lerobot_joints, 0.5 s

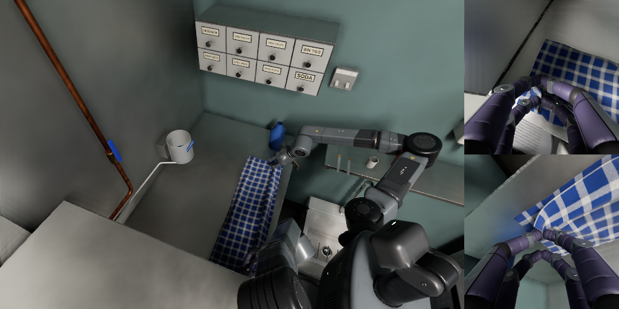R joints 65 125 -82 120 -100 48 123, 422 -599 53, 41 -23 -88, 50 87 0, 0, tips 22 -8 177, 22 11 177, -22 7 178, -22 -7 178. L joints 139 -9 -120 123 -86 67 53, 382 -32 55, 56 25 -79, 39 -92 -2, 0, tips 23 5 177, 22 -8 178, -22 -10 177, -22 9 177. Torso joints 642. Camera 364 235 1078, 22 -60 -77, -93 -36 1
{"right_j1.pos": 65.3, "right_j2.pos": 124.7, "right_j3.pos": -81.8, "right_j4.pos": 120.4, "right_j5.pos": -99.7, "right_j6.pos": 47.9, "right_j7.pos": 123.5, "right_grip.pos": 0, "right_thumb_x.pos": 22.3, "right_thumb_y.pos": -7.7, "right_thumb_z.pos": 176.7, "right_index_x.pos": 22.1, "right_index_y.pos": 11.5, "right_index_z.pos": 177.0, "right_middle_x.pos": -22.1, "right_middle_y.pos": 6.6, "right_middle_z.pos": 177.9, "right_ring_x.pos": -22.1, "right_ring_y.pos": -6.7, "right_ring_z.pos": 178.0, "left_j1.pos": 138.8, "left_j2.pos": -8.8, "left_j3.pos": -120.2, "left_j4.pos": 123.1, "left_j5.pos": -86.5, "left_j6.pos": 67.3, "left_j7.pos": 53.3, "left_grip.pos": 0, "left_thumb_x.pos": 22.5, "left_thumb_y.pos": 4.5, "left_thumb_z.pos": 177.0, "left_index_x.pos": 22.1, "left_index_y.pos": -7.8, "left_index_z.pos": 178.0, "left_middle_x.pos": -22.1, "left_middle_y.pos": -9.9, "left_middle_z.pos": 176.6, "left_ring_x.pos": -22.1, "left_ring_y.pos": 9.2, "left_ring_z.pos": 176.6, "t1.pos": 642.4}

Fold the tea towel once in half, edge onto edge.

{"right_j1.pos": 66.1, "right_j2.pos": 122.8, "right_j3.pos": -76.8, "right_j4.pos": 119.0, "right_j5.pos": -97.4, "right_j6.pos": 53.1, "right_j7.pos": 123.1, "right_grip.pos": 0, "right_thumb_x.pos": 22.3, "right_thumb_y.pos": 5.3, "right_thumb_z.pos": 170.7, "right_index_x.pos": 22.1, "right_index_y.pos": -9.5, "right_index_z.pos": 168.0, "right_middle_x.pos": -22.1, "right_middle_y.pos": -15.4, "right_middle_z.pos": 166.9, "right_ring_x.pos": -22.1, "right_ring_y.pos": 15.3, "right_ring_z.pos": 167.0, "left_j1.pos": 141.8, "left_j2.pos": -6.4, "left_j3.pos": -119.6, "left_j4.pos": 121.7, "left_j5.pos": -84.3, "left_j6.pos": 69.8, "left_j7.pos": 47.9, "left_grip.pos": 0, "left_thumb_x.pos": 22.5, "left_thumb_y.pos": -21.8, "left_thumb_z.pos": 162.0, "left_index_x.pos": 22.1, "left_index_y.pos": 31.4, "left_index_z.pos": 153.9, "left_middle_x.pos": -22.1, "left_middle_y.pos": 25.4, "left_middle_z.pos": 156.3, "left_ring_x.pos": -22.1, "left_ring_y.pos": -26.7, "left_ring_z.pos": 155.4, "t1.pos": 642.5}
